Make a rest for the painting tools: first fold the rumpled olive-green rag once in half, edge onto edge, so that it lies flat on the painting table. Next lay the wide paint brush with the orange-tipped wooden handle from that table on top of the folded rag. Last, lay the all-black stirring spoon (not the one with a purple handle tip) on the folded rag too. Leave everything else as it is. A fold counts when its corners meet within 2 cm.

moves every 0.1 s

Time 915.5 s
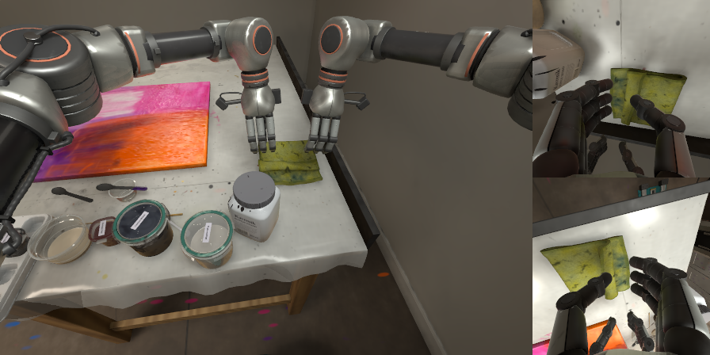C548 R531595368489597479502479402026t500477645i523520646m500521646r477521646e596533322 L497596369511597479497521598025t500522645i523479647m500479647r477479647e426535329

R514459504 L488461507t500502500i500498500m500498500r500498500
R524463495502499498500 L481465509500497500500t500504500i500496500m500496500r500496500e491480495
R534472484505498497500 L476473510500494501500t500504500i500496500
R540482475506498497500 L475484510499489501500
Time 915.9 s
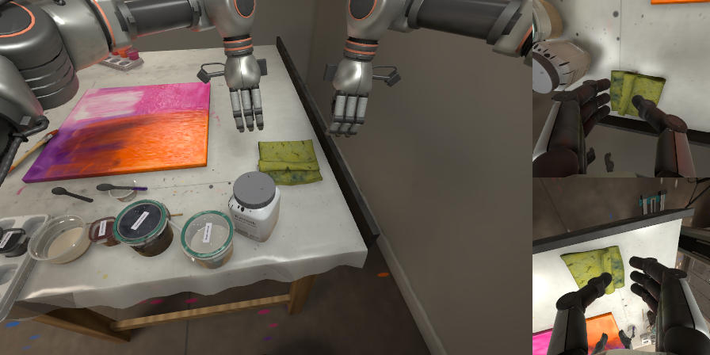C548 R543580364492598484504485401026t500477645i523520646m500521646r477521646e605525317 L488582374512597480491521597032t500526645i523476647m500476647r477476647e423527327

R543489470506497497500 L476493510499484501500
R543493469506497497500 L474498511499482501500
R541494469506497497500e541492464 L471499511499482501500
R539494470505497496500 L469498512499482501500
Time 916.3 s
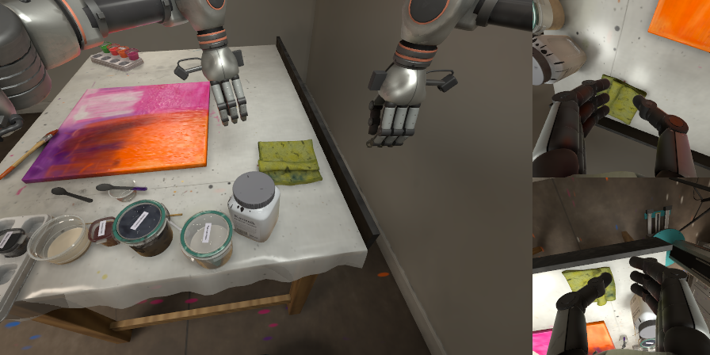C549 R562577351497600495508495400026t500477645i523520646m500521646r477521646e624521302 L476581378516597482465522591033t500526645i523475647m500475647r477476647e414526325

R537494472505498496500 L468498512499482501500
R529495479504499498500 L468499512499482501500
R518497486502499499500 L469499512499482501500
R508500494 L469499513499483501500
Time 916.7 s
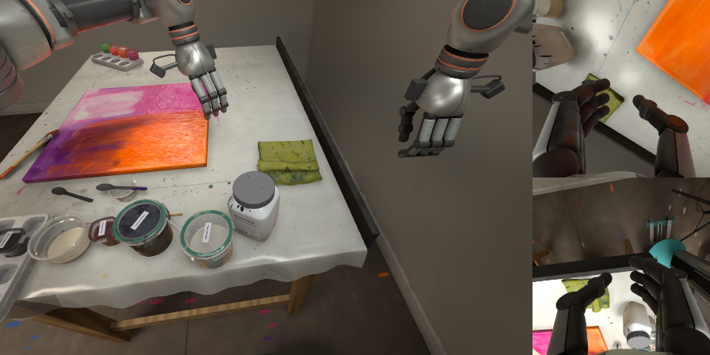C548 R572575343499600500509501400026t500477645i523520646m500521646r477521646e636521290 L462580384519597486441523577033t500526645i523475647m500475647r477476647e405527323

R502500499 L468499513499483502500
L468499512499482502500
R500500500 L469499511499482501500
L470498512499482501500
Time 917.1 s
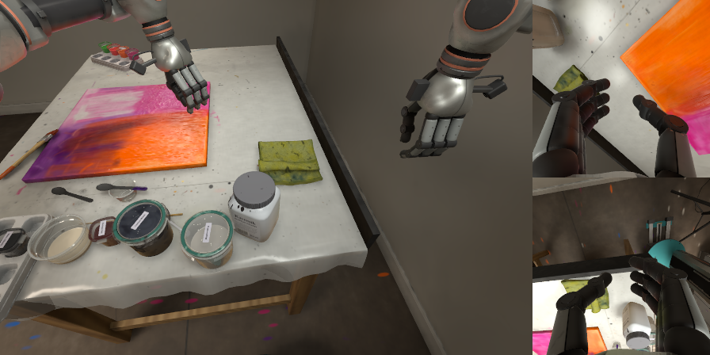C548 R573575343500600500509500400026t500477645i523520646m500521646r477521646e636521289 L448579389521597489422523558033t500526645i523475647m500475647r477476647e400527321

L469498512499482501500
L469499512500482501500
L469499512500482501500
L469498512499482502500
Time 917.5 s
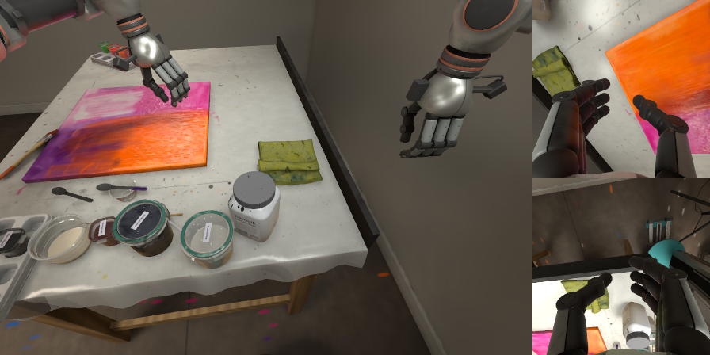C548 R573575343500600500509500400026t500477645i523520646m500521646r477521646e636522290 L434578394522597494409522534033t500526645i523475647m500475647r477476647e396528319

L469498512499483502500
L471499511499484501500
L474499510500485501500
L480499508500488501500
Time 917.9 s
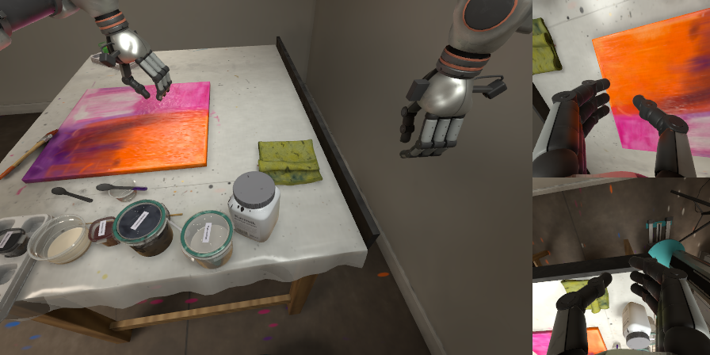C548 R573575343500600500509500400026t500477645i523520646m500521646r477521646e636521289 L422578399521598498403521511033t500527645i523475647m500475647r477476647e394529319

L487499505500492501500
L494500502
hold
L500500501500500500500
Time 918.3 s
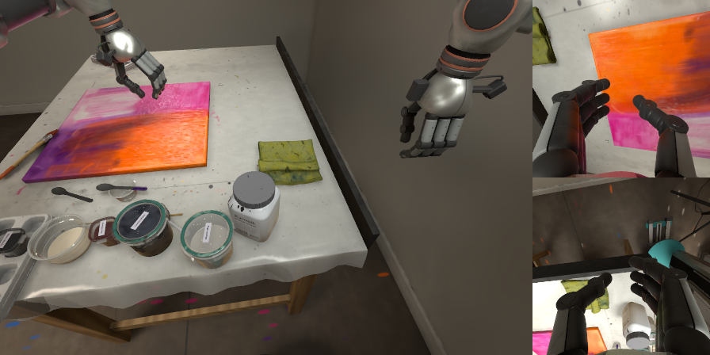C548 R573575343500600500509500400026t500477645i523520646m500521646r477521646e636521290 L419578400521598499402521506033t500527645i523475647m500475647r477476647e394529319

hold
hold
R497501503499500500500t500497500i500504500m500504500r500504500 L507500498500503500500t500502500i500498500m500498500r500498500
R493502506498500500500t500491500i500510500m500509500r500509500 L514501495500507499500t500506500i500494500m500494500r500494500
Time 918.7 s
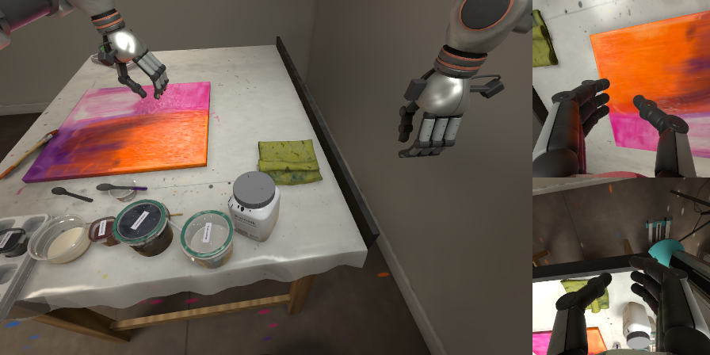C548 R572575344500600499509499400028t500476645i523522646m500522646r477522646e636521290 L422578400521598498403521509035t500527645i523474647m500474647r477475647e395529319

R488503510497500500500m500509500r500509500 L522502493500511498500
R484504513496500501500 L529503492499515498500e507497501
R483504514496500501500 L533503490499517498500
R483504515496500501500 L535503489500518498500
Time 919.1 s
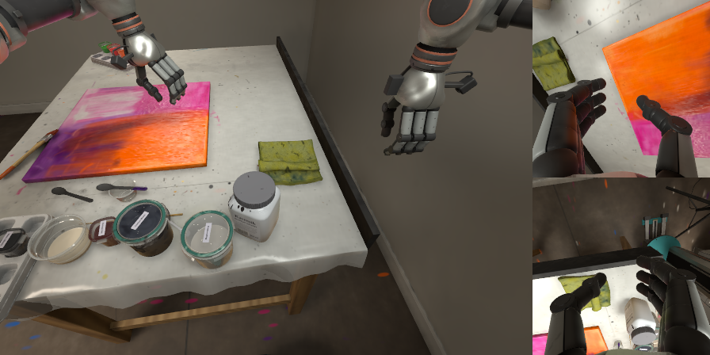C549 R565577349499600492510493401043t500469645i523530646m500530646r477530647e629521298 L435579395523597493408524531045t500532645i523469647m500469647r477470647e397528320

R482504515496500501500 L536503489500518497500
R481504515496500501500 L535503490499518497500
R481504515496501501500 L535503490499518497500
R482504515496501501500 L535503489499518497500
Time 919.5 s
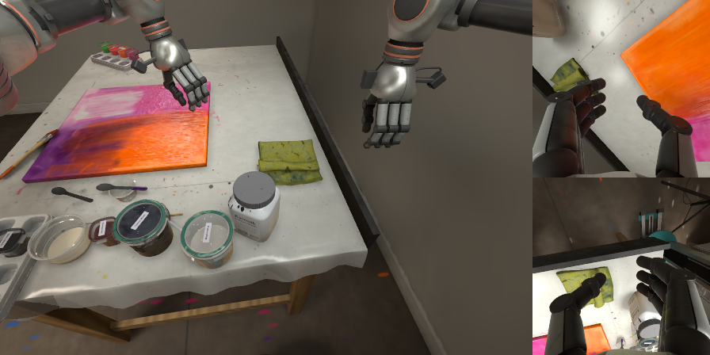C549 R557579356498599485509486401044t500468645i523530646m500530646r477530646e620522306 L450580391524596485421528555045t500532645i523469647m500469647r477470647e403529322

R482504515496500501500 L536503489499518498500
R482504515496500501500 L536503489500518498500
R482505515496500501500 L535503489500518497500
R482504515496500501500 L535503489499518497500
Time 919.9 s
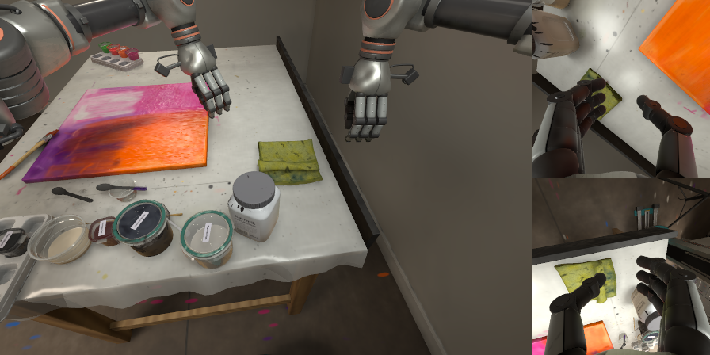C548 R549580362496598478509479403044t500468645i523530646m500530646r477530646e609524314 L466582386522595479440530574045t500532645i523469647m500469647r477470647e411530325

R482504515496500501500 L535503489499518497500
R482504515496500501500e474503513 L536502490500518497500
R482505515496501501500 L536503489500518498500
R482504515496501501500 L535503489499518498500
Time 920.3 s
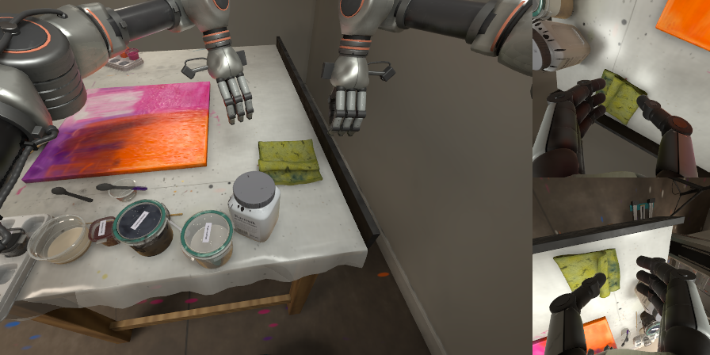C548 R540582369495596471509472404044t500468645i523530646m500530646r477530646e598526320 L482583381518594472464533588045t500532645i523469647m500469647r477470647e422532328

R484505513496500501500 L531504491499518497500
R486508511496500501500 L527506492500517497500
R487512509497500501500 L524511493500514498500
R488518508498500500500 L522517493500511499500
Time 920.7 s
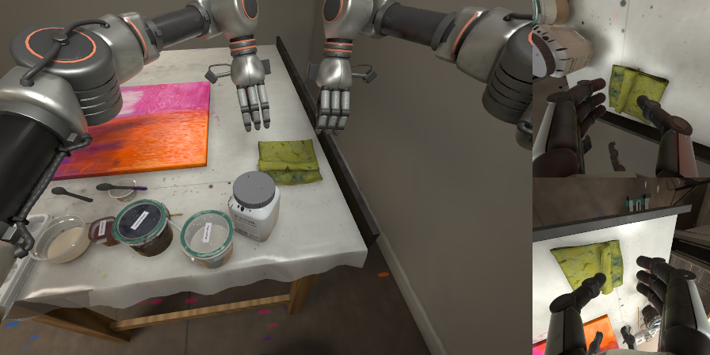C548 R534586373493594466509466406044t500468645i523530646m500530646r477530646e587531325 L494586377514593467487534593045t500532645i523469647m500469647r477470647e434535329

R489529506499500500500 L519528495500506499500
R491538504 L515538497
R494541502 L509541498500500500500
R495539499 L505539499
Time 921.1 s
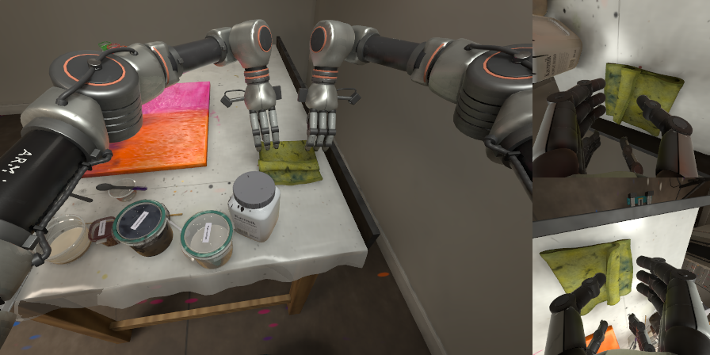C549 R531603375494593465509465407044t500468645i523530646m500530646r477530646e582540327 L499603376513593467491535593045t500532645i523469647m500469647r477470647e439543330

R497530498 L503530500
R499522499 L502522500
R500517499 L501517499
R500515498 L500516498
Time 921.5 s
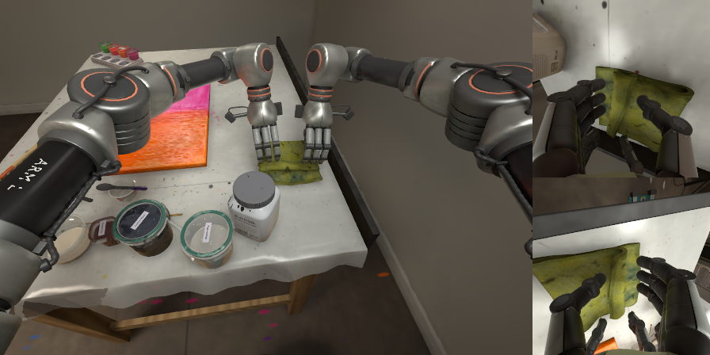C548 R530612374494593465509466407044t500468645i523530646m500530646r477530646e582546328 L500612376513593467491535593045t500532645i523469647m500469647r477470647e440549330

R500514497 L500514497
R500512496 L500511495e495499500
R501506493 L501506492e493496501
R501501489 L501501489
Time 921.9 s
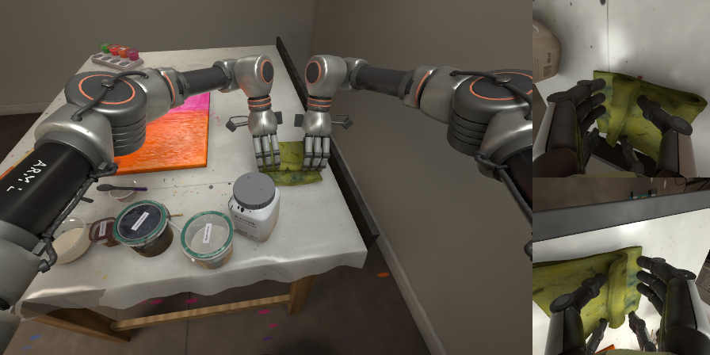C549 R530617371494594465509466406044t500468645i523530646m500530646r477530646e584548327 L500617373513593467491534593045t500532645i523469647m500469647r477470647e438551330

R502499487 L501500487
R501499487 L501499487
R501499488 L501499486
R501499487 L501499485
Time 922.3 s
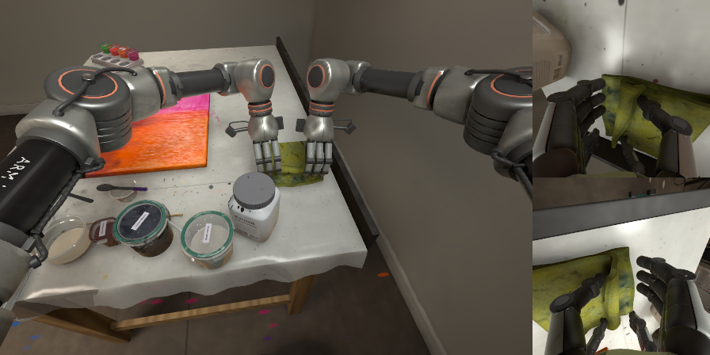C548 R531617366494594466509466406044t500468645i523530646m500530646r477530646e589546326 L501617366513594467491534594045t500532645i523469647m500469647r477470647e433549330

R502499486 L501498485
R502498486 L501498485
R502497486 L502497485
R501495487 L501495487
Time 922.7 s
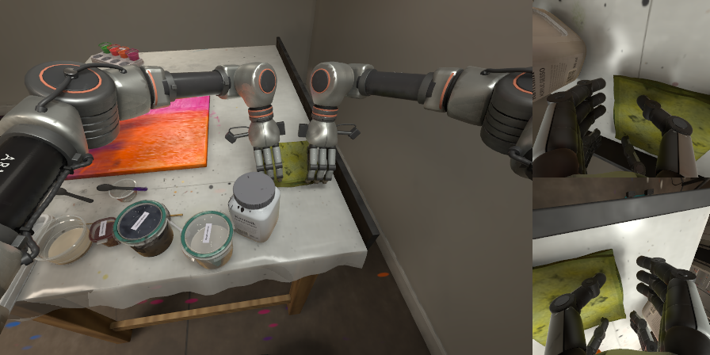C548 R532616360494594466509466406044t500468645i523530646m500530646r477530646e594545324 L501616360513594467490534594045t500532645i523469647m500469647r477470647e428547330

R501487492 L500487492
R500478498 L500478496
R499471500e500483498 L500471500
R499469501e500481497 L500469502
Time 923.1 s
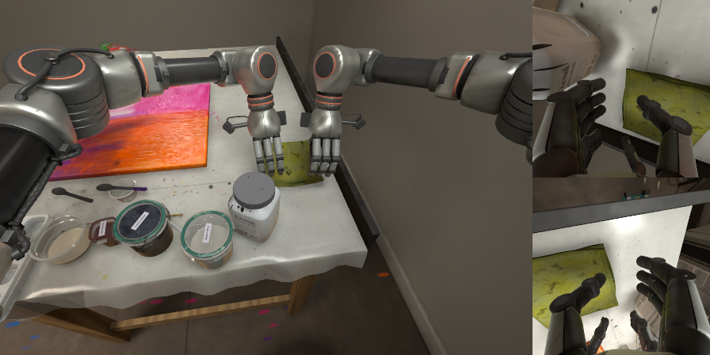C548 R532605358493594466509466406044t500468645i523530646m500530646r477530646e596539323 L501605359514594467490534594045t500532645i523469647m500469647r477470647e426541330

R500473502 L500473501
R500480502 L500480501
R500490501 L500490501
L500497501
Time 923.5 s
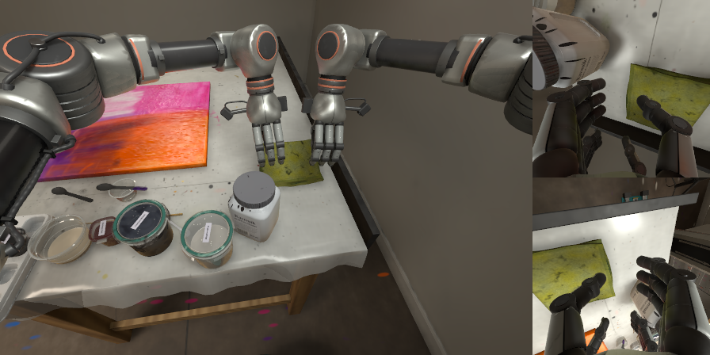C548 R532598359493594465509466406044t500468645i523530646m500530646r477530646e596535323 L501598359514593467491534593045t500532645i523469647m500469647r477470647e426537329

R500500500
hold
R500499500 L500499500t500497500i500503500m500503500r500504500
R502494500 L497494504t500495500i500505500m500506500r500505500
R504486501 L493487509t500495500i500505500
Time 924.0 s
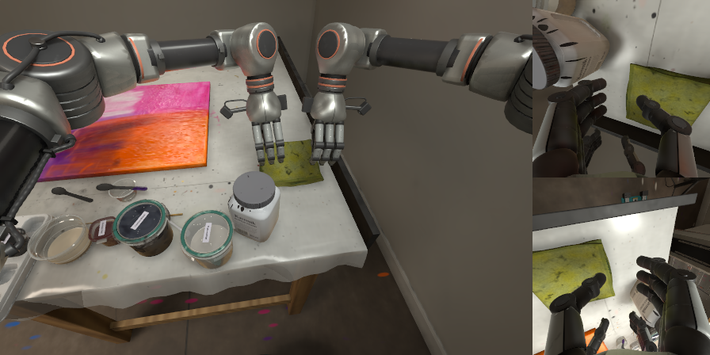C548 R532596359493594465509466406044t500468645i523530646m500530646r477530646e596534322 L501596360514593467491534593041t500531645i523471647m500471647r477472647e426536329

R507476501 L487477515t500496499i500502499m500502499r500503499
R510469500 L481469520t500498500i500502500m500501500
R514469498 L474468524500498500500
R518473497501500500500 L467473525500494501500t500499500
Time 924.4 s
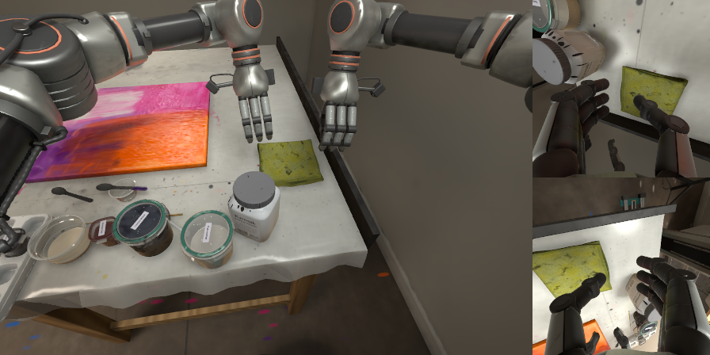C548 R536584359493594466509466406044t500468645i523530646m500530646r477530646e599528320 L493585368514593467489535593035t500527645i523474647m500474647r477475646e425532328

R520482494504500499500 L462483522501485503500
R521490491506500498500 L459492519501476504500
R523494489507500498500 L454497519501472504500
R526496488507499499500 L449498521501471504500e466494491
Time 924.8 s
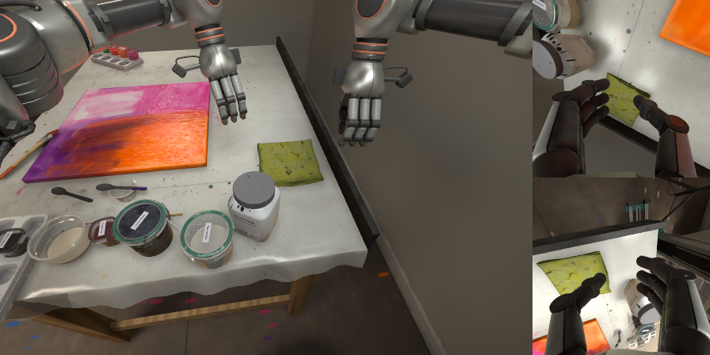C548 R546579356495596474509474404044t500468645i523530646m500530646r477530646e610524314 L474580378519594474459532585034t500527645i523475647m500475647r477475646e414529326

R528496487507499499500 L447498521500471504500e469494490
R529497487507500498500 L448498521500471504500
R528496487507500498500e527494476 L448498521501471504500
R527496487507500499500e526496476 L447498521501471504500
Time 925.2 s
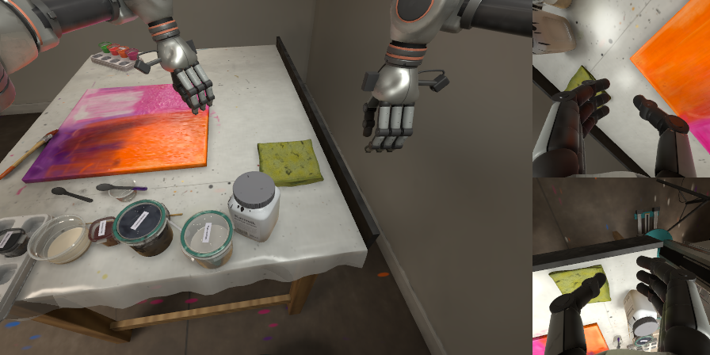C548 R558577350497599485509485401044t500468645i523530646m500530646r477530646e622522304 L451579387524596484424529559034t500527645i523475647m500475647r477475646e401528321

R527496487507500498500e526498475 L447499521501471504500
R527496488507499498500e524499475 L449499521501472504500
R525497489506499499500 L454499519501475504500
R521498490505500499500 L461499516501479504500
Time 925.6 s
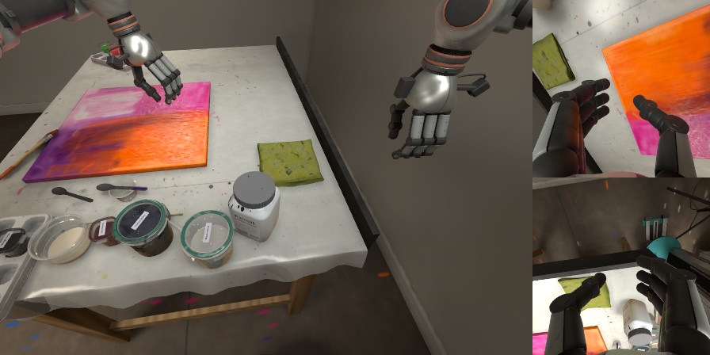C548 R570576345499600496510496401044t500468645i523530646m500530646r477530646e634522293 L429578396523597495406524522034t500527645i523475647m500475647r477475646e395528319

R516498493503500499500 L472499512500484503500
R510498496502500499500 L482500508500490502500
L491500504500495501500
R501500500
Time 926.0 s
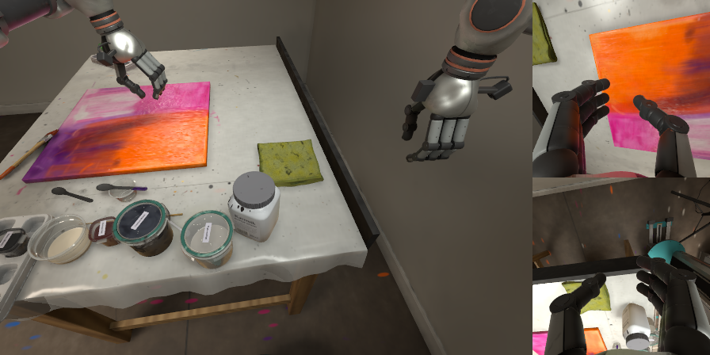C548 R575575343500600500509500400044t500468645i523530646m500530646r477530646e637523288 L420578400521598498402521506034t500527645i523475647m500475647r477475646e395529319

hold
hold
Lt500502501i500496501m500498501r500496501
Lt500511503i500483503m500487503r500481504
Lt500529505i500450498m500474503r500453500
